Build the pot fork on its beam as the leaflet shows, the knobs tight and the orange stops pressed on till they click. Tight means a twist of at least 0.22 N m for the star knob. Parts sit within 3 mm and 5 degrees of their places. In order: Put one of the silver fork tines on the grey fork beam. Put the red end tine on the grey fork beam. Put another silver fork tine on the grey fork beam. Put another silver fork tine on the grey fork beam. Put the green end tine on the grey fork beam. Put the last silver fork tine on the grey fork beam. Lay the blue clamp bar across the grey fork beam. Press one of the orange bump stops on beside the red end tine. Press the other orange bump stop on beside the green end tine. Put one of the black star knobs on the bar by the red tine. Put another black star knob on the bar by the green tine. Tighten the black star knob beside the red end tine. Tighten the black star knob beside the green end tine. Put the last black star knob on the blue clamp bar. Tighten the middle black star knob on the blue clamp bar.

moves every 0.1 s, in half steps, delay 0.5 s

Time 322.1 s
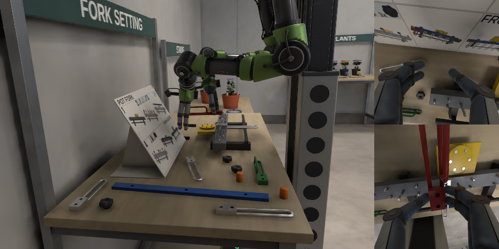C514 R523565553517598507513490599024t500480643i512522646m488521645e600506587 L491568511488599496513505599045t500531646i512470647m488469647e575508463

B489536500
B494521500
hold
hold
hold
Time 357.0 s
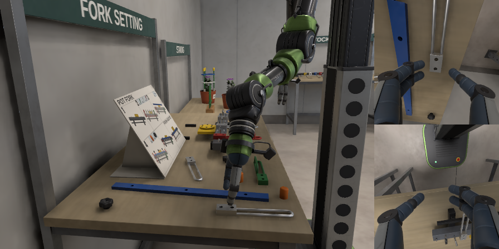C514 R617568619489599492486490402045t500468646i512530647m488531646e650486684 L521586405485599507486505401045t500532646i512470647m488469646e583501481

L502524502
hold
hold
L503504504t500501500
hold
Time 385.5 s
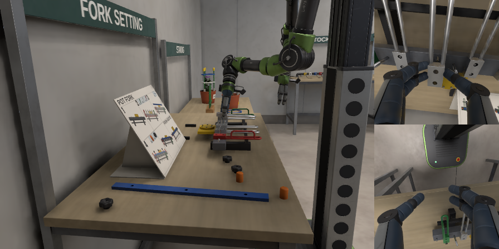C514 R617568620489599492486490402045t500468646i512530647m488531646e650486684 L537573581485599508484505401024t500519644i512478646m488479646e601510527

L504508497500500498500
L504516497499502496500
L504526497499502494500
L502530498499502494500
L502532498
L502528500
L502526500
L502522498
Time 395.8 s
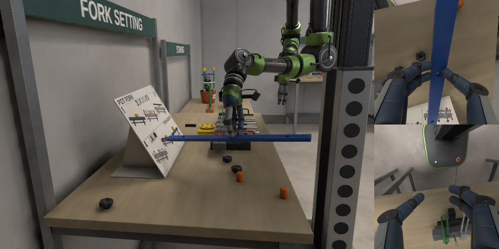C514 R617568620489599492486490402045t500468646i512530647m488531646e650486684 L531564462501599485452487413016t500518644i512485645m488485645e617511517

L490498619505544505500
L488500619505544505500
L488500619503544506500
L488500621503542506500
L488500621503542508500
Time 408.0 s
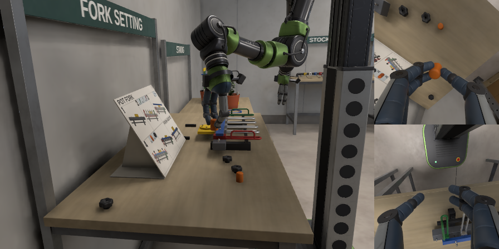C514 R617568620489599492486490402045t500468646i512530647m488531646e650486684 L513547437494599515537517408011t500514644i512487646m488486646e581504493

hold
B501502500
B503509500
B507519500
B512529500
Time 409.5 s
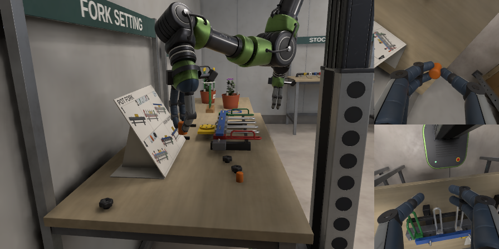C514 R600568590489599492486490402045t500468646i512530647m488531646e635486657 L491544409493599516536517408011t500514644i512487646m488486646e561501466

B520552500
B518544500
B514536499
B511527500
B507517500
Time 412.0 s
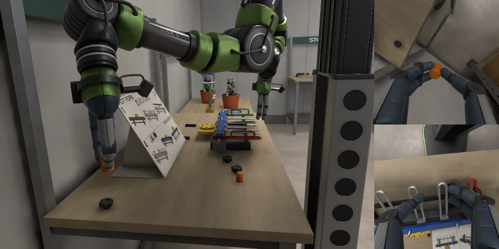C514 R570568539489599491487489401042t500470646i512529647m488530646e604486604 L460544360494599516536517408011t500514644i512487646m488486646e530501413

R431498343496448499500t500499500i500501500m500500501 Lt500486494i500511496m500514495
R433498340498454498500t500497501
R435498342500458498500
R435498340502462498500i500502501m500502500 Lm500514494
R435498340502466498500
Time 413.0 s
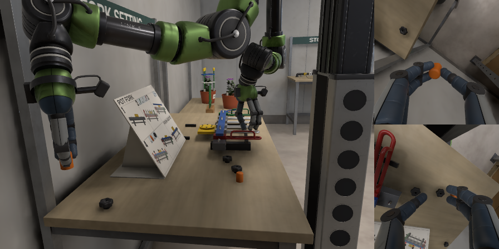C514 R545565482504598479546479413035t500473645i512526646m488526647e588509560 L442544363494599516536517408011t500514644i512487646m488485646e516493410

R491588471506496499500
R499560494
hold
hold
hold
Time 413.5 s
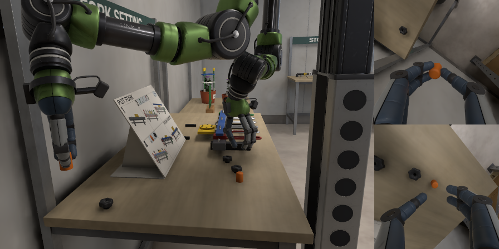C514 R534574454510598484558481420035t500473645i512526647m488526646e575510530 L442544363494599516536517408011t500514644i512487646m488485646e516493410

hold
R502500502
hold
hold
R503500504 L503496504
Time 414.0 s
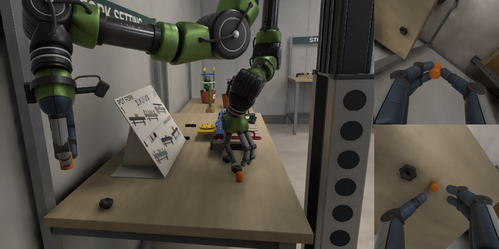C514 R534583452510599486559483421035t500473645i512526647m488526646e572508523 L442544363494599516536517408011t500514644i512487646m488485646e516493410

hold
hold
R503498504
hold
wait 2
R500512500
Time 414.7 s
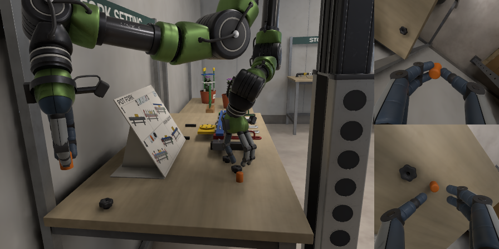C514 R534584452510599486559483421035t500473645i512526647m488526646e572508524 L442544363494599516536517408011t500514644i512487646m488485646e516493410

R500526500
R500544500
R502552500
R502550502
R502540502
R502524502
hold
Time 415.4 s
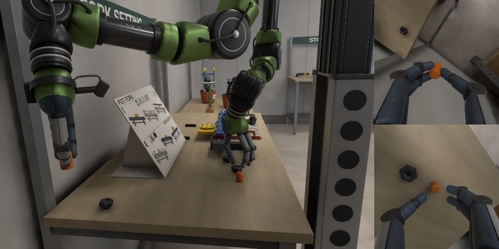C514 R534585452510599486559483421035t500473645i512526647m488526646e572508523 L442544363494599516536517408011t500514644i512487646m488485646e516493410

hold
hold
hold
Rt500508500i500491500m500492500
Rt500512500i500488500m500488500
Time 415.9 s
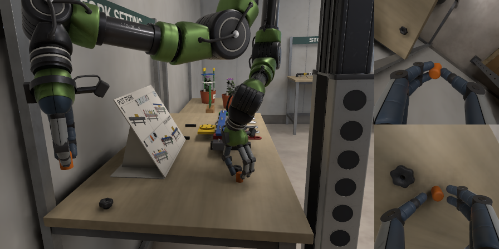C514 R533594452510599486559483421035t500473645i512526647m488526646e571507520 L442544363494599516536517408011t500514644i512487646m488485646e516493410

Rt500512500i500487500m500488500
Rt500505500i500496500m500495500
Rt500506498i500494498m500495498
Rt500515493i500488495m500489495
Rt500523488i500481491m500482492
Rt500523488i500481492
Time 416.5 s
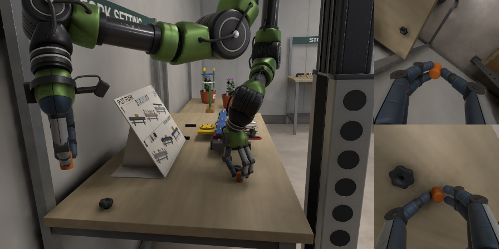C514 R533595452510599486559483421020t500481645i512518647m488519647e571507520 L442544363494599516536517408011t500514644i512487646m488485646e516493410

R502486502i500481492m500483493
R502462500 L502496498
R502438502 L499496496
R502426500
R502436502 L502498500
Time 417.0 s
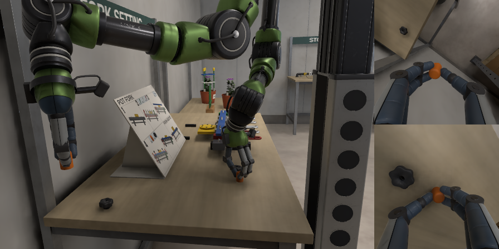C514 R533595452510599486559483421010t500486644i512514646m488514645e571507520 L442544363494599516536517408011t500514644i512487646m488485646e516493410

R502460502
hold
hold
hold
hold
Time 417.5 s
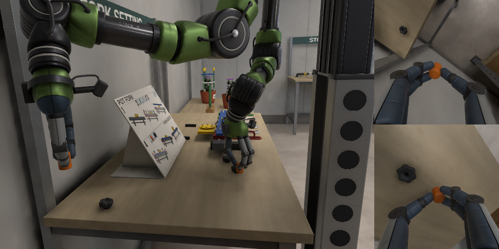C514 R533585452510599486559483421010t500487644i512514646m488514645e572508523 L442543362494599516536517408011t500514644i512487646m488485646e515493410

hold
B500499500
B503490500
B506476500
B510462500
B511457500
B511461500
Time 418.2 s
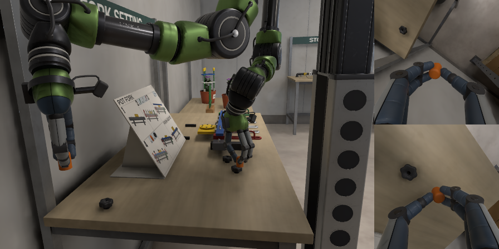C514 R533582452510599486559483421010t500487644i512514646m488514645e572508524 L442544362494599516536517408011t500514644i512487646m488485646e516493410

B507474500
hold
hold
hold
hold
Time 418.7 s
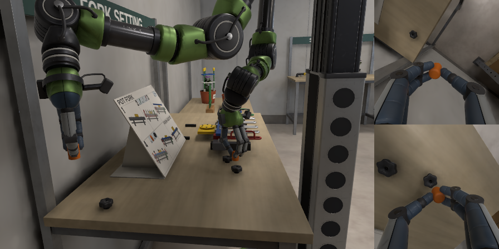C514 R532582468510598486559483421010t500487644i512514646m488514645e571508538 L440543379494599516536517408011t500514644i512487646m488485646e514493424

hold
hold
Rt500520490i500480491m500483493
hold
Lt500487495m500515494
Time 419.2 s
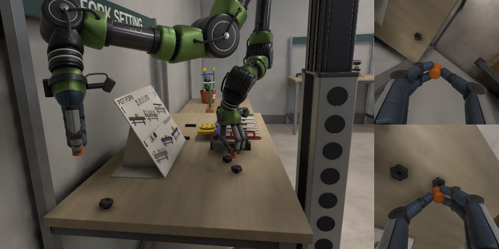C514 R532582470510599487559483421010t500487644i512514646m488514645e570508543 L440544381493598516536518409011t500514644i512487646m488485646e513493430

hold
hold
hold
hold
L503494508
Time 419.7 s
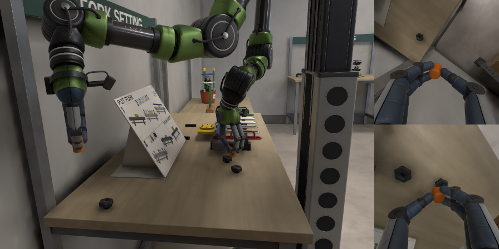C514 R531582473510598486559483421010t500487644i512514646m488514645e570508544 L439543384494599515536517408011t500514644i512487646m488485646e513493430

R502498502 L503494504
hold
hold
hold
hold
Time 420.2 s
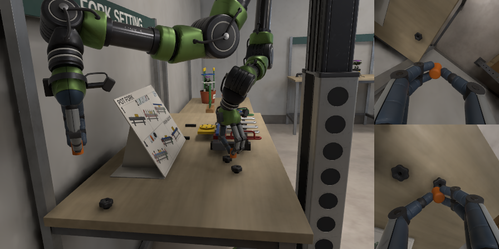C514 R531582472510599486559483421010t500487644i512514646m488514645e570508544 L440544382494599516536517408011t500514645i512487646m488486646e513493430

hold
hold
hold
B501501500
B508506500
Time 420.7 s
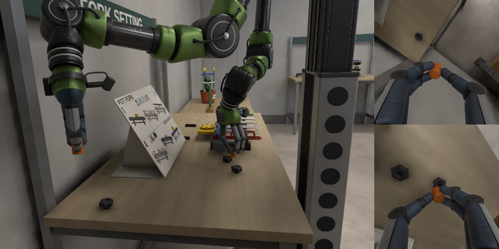C514 R531582472510599486559483421010t500487644i512514646m488514645e570508544 L440543382494599516536517408011t500514645i512487646m488486646e513493430

B520515501
B531523501
B535525501
B530521500
B517512500
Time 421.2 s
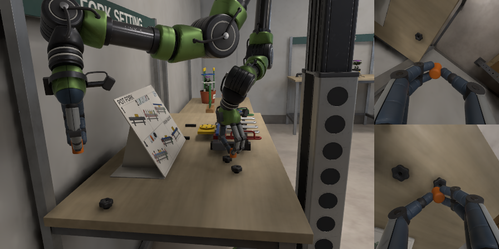C514 R531582472510599486559483421010t500487644i512514646m488514645e570508544 L439543383494599516536517408011t500514645i512487646m488486646e513493430

hold
hold
hold
hold
hold
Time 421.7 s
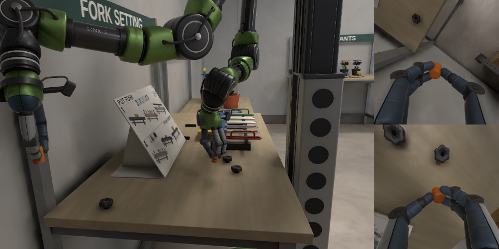C514 R513583462511598487559483421010t500487644i512514646m488514645e555508536 L421545373494598516537517409011t500514645i512487646m488486646e498493422

hold
hold
hold
hold
hold
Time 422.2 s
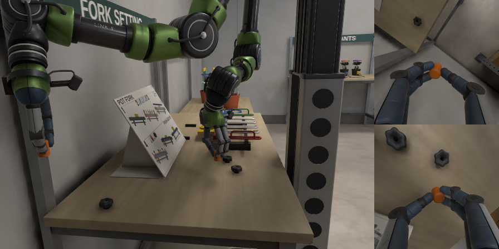C514 R517582465510599486559483421010t500487644i512514646m488514645e554508536 L426542375493599516536517408011t500514645i512487646m488486646e498493422

hold
hold
hold
R500474500498498500500
R503444504496494501500
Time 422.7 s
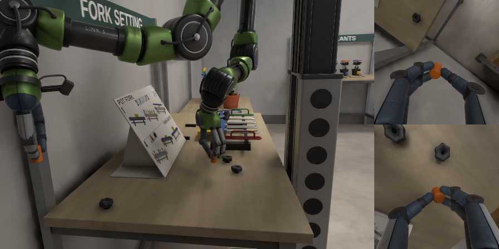C514 R515582463510599486559483421010t500487644i512514646m488514645e554508535 L423543374494599516537517409011t500514645i512487646m488486646e497493421

R505402505494490501500
R505372509490486502500 L509496509
R502352514486484502500 L522500525500504500500
R497344523483482505500 L536506547500510500500
R491352548479482505500 L557514578500520500500
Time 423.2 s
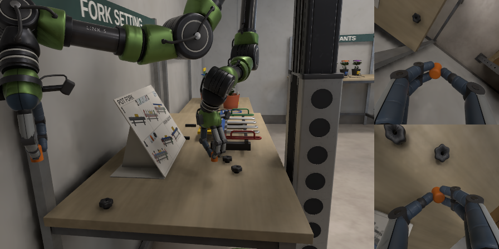C514 R515580463510598486559483421010t500487644i512514646m488514645e554508535 L423544373494599516537517409011t500514645i512487646m488486646e497493421

R485364575479484507500 L577518604500530500500
R480394608483488505500 L592520624500538500500
R478420635490494503500 L599520632500544500500t500485493i500512495m500516493
R479450651496502501500 L600522634500550500500t500482492i500514494m500517492
R480468659502510500500 L599524632500554500500t500480491i500516494m500519491
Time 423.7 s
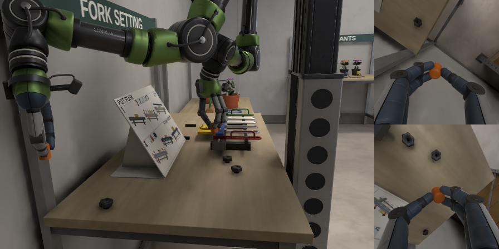C514 R515554465510597478567477429010t500487644i512514646m488514645e556510542 L426544378494599516534517407011t500514645i512487646m488486646e499495423

R484484662506518497500 L597524631502556500500t500479490i500516493m500520491
R489492664509524495500 L597524631502558500500
R493498665509530493500 L597524633502562500500
R497500664511536490500 L599524632502564500500
R499502666511544490500 L599524632502566500500
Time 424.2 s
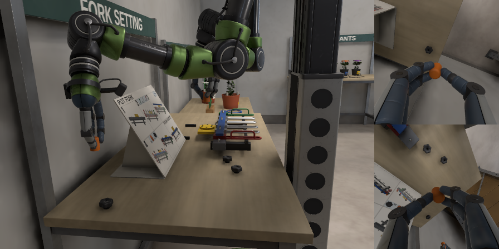C514 R510536488509595470571472435010t500487644i512514646m488514645e563511557 L444548402498599516507516402011t500514644i512487646m488486646e521507438

R503502665511550492500 L599524632502566500500
R505500665509558493500 L597524631502566500500
R507500665509564495500 L597524631502566500500
R509498665508570497500 L597524631502566500500
R513498664508576499500 L597524631502566500500
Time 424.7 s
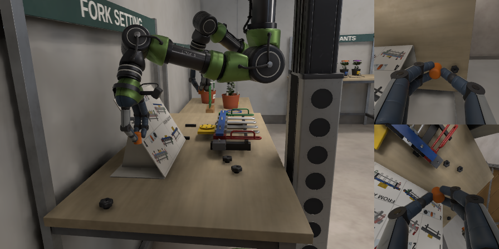C514 R507534520509596472557472422010t500487644i512514646m488514645e577509567 L463554429506599516466517407010t500514644i512488646m488486646e548511447

R517496663508580501500 L597526631502564500500
R521494663510582500500 L597526633502562500500
R532494659510584502500 L597526633502558498500
R544498657510588502500t500519491i500479490 L597526633504556497500
R560500653510590502500 L597526633504552497500
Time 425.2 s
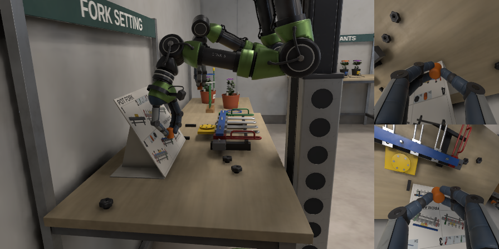C514 R508534553502597474519474405010t500487644i512514646m488514645e589507560 L483558456512599511428516433010t500514644i512488646m488486646e570508442

R571504649510590502500 L597526633504548497500
R581506645510592502500 L597528633502544498500
R585508643511592504500 L592528627502538498500
R588512640511592504500 L577530606502528498500
R590520638511590504500 L559530580502518500500
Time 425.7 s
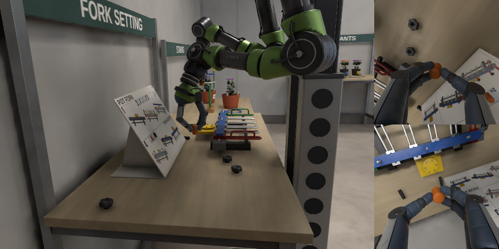C514 R513533585487597482465478409010t500486644i512514646m488514645e587507546 L502563482516599504407516468010t500514644i512488646m488486646e571505424

R591536632507590503500 L536522547
R588554622502588502500 L518512524502504500500
R574586600496578499500 Lt500481491i500514494m500518492
R558614576489566496500 Lt500486494i500510496m500514494
R538638547483552495500
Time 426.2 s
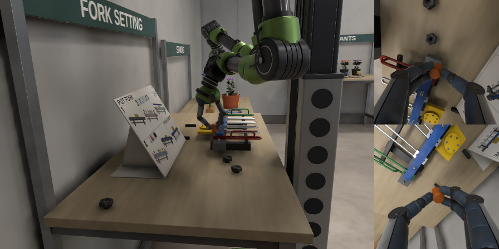C514 R528534614477597499418480446010t500486644i512514646m488514645e575509541 L520569506517599500402517495010t500514644i512488646m488486646e554508424

R520644523481540495500 L500500500
R509626507483528496500
R502598502489520496500
R500560498
R500530498498506498500
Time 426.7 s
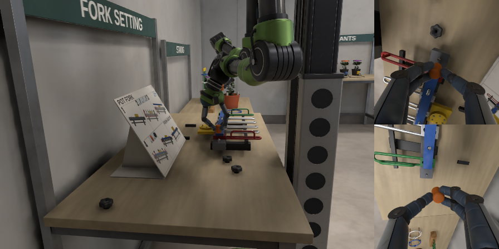C514 R542549636479597509402480496010t500486644i512514646m488514645e565511550 L523571510517599500401517498011t500514645i512488646m488486646e551509427

hold
hold
hold
hold
hold
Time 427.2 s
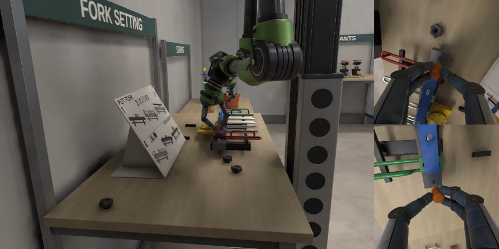C514 R544571638483598503403483514010t500486644i512514646m488514645e563511557 L523571510517599500402517498011t500514645i512488646m488486646e551509427

R502498498 L502500498
R501498496 L499502496
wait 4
R501506494 L503506493
R500512490 L504512487
R502522486 L504522483
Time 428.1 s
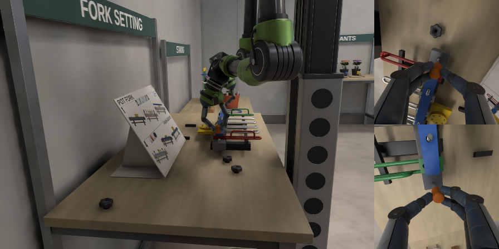C514 R544571638483599502403483515010t500486644i512514646m488514645e562511557 L522572510517599500402517498011t500514645i512488646m488486646e551509427

R502528488 L504526483
R500530490 L502530488
R499528494 L503528491
R500526498 L501526496
R502522500 L502522498
R502514498 L502516498
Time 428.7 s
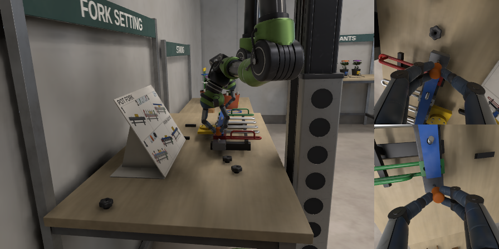C514 R544574636483599502403483515010t500486644i512514646m488514645e563511556 L523574509517599500402517498011t500514645i512488646m488486646e552508426

L502508498
hold
Lt500483493i500512495m500516493
Lt500481491i500514494m500518492
Lt500479490i500516493m500520491
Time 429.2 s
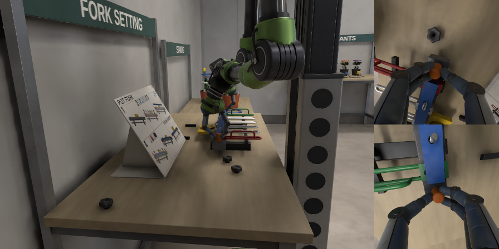C514 R544579635483599502403483515010t500486644i512514646m488514645e563511555 L523579508517599500402517498011t500514645i512488646m488486646e552508425

R500502498 L502504498
R500506498 L502508498
R500510498 L502510498
R502512498 L502514498
R500514498 L502516498
R500516498 L502516498
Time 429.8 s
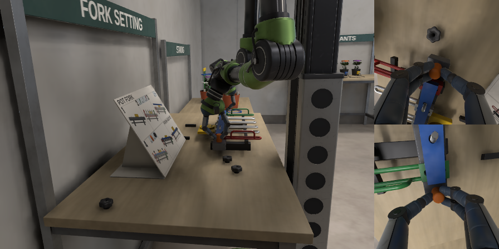C514 R544580635483599502403483515010t500486644i512514646m488514645e563511555 L523580508517599500401517498010t500514644i512488646m488486646e552508425

R500516498 L502516498
Lt500479489i500517492m500518493
R500512498 L501512496
R500506498 L501506496
R500502498t500521489i500482492 L502502498
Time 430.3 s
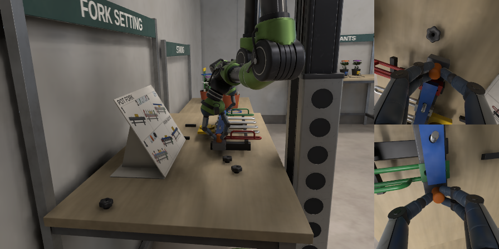C514 R544580635483598503403483515010t500487644i512514646m488514645e563511555 L523580508517599501401517498010t500514644i512488646m488486645e552508425

R500498498 L502498498
R502494498 L502494498
R502492498 L501492496
R502490498 L502492498t500481491i500515493m500517493
Lt500480490i500516493
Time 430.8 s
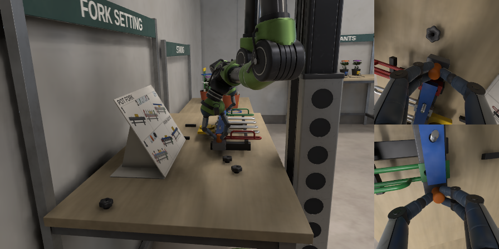C514 R544580635483598503403482515010t500487644i512514646m488514645e563511556 L523580508517599501401517498010t500513643i512487645m488485646e552508425

Lt500479489i500517492m500518492
hold
hold
R502494498t500511496i500490497m500491497 Lt500489496i500509497m500509497
R499490496t500501500i500499500m500499500 L499492496502496500500t500500501i500501500m500501500
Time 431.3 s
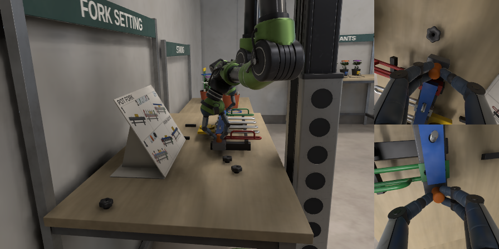C514 R544580636483599502403483515010t500487644i512514646m488514646e563511555 L523580508517599500402517497010t500513644i512487646m488485646e552508425

R499466494502494500500t500499500i500501500m500501500 L482480489504478499500t500501500i500499500m500499500
R494438485502486498500t500498499i500503499m500503499 L462466477508454499500t500502499i500497499m500497499
R484424448497468494500t500497499i500504499m500504499 L434458453510418500500t500504499i500497499m500498499
R469428404488452490500t500495500i500507500m500506500 L412456428512388500500t500506501i500496499m500501498
R457450363480432487500t500494501m500506501 L407466407512370500500t500507501i500495500
R447472342474418486500t500495501 L415474396510364500500m500499500
R444492333470406486500t500496501i500502501m500503501 L429484394508362501500t500504501
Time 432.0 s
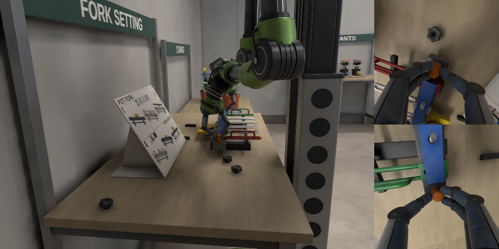C514 R544577635483599502402483513014t500484645i512515646m488515646e563511555 L522578507517598503402517492015t500514644i512484647m488480648e552508425

R440500333468396489500 L437490394506362501500
R440502333470388490500 L442496398509362503500
R444502331471380492500 L443498404509364503500
R460504330472378492500 L442500410509366505500
R478504329474376492500 L441500418509370505500
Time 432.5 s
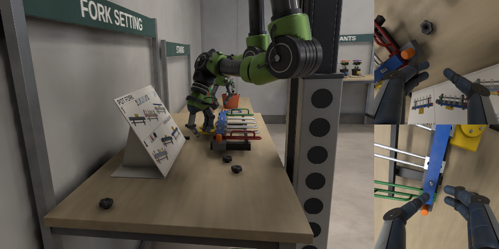C514 R536566614493599488404490476026t500478645i512522646m488522646e569510545 L505571493508597522435522427027t500522645i512478646m488478646e561507424

R499504334477376493500 L438502423511374506500
R510504339477374495500 L436502425511376506500
R514502344478372499500 L430502424513376506500
R511502347479372505500 L423500423513376506500
R506500341477376512500 L415500418515376506500
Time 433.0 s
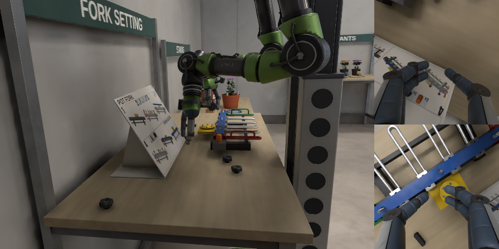C514 R525566580518595473448486416029t500477645i512523647m488523647e584508545 L493570474483595525520528406029t500524645i512478646m488478647e571506430

R499500334476380518500 L406500415515378506500
R498500326475388522500 L401500408515382504500
R497502320473398524500 L396500405514386502500
R500508316473408524500 L393498399514392500500
R506520317473418524500 L393498395516398496500
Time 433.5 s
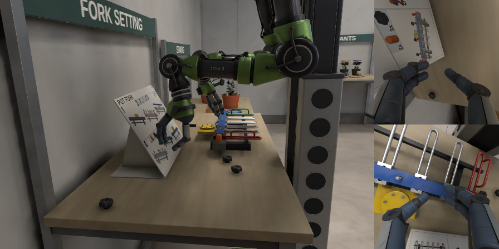C514 R527566549538592487531474408029t500477645i512523647m488523647e593506563 L478570458463593509582537457029t500524645i512478646m488478647e569508441

R513546334477430522500 L397500394515408492500
R519574358481440519500 L403504397514416488500
R517590402488456514500 L417524406516426483500
R516592445496470511500 L430548416515434479500
R511568478499484506500 L456568440515446479500
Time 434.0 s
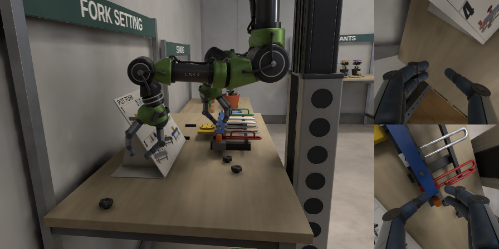C514 R525567515529596499587474458029t500477645i512523647m488523647e579507576 L457571439463592488586539533029t500524645i512478646m488478647e551511447

R507540495 L481576469511460482500
L498558490508476489500
L506534499
hold
L504502501500498500500
